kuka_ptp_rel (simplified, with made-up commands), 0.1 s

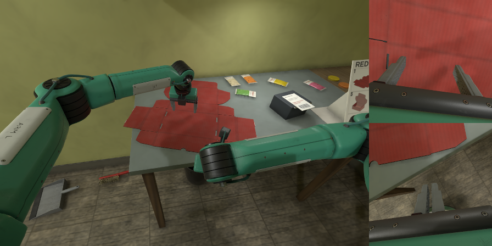R joints 82 26 -97 131 -130 98 -70, 459 -61 27, 49 -6 -87, -10 -99 1, 6. L joints 88 16 -95 67 -100 75 -132, 759 59 37, 23 -2 -97, -9 -100 0, 90. Torso joints 529. Base. Head 5 43. Camera 139 7 526, 73 6 -68, 8 -100 0

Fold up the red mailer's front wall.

R: GRIP(7.9)
L: PTP_REL {A1 -0.77, A2 -0.26, A3 -0.26, A4 -0.63, A5 -0.42, A6 -0.74, A7 -0.19}
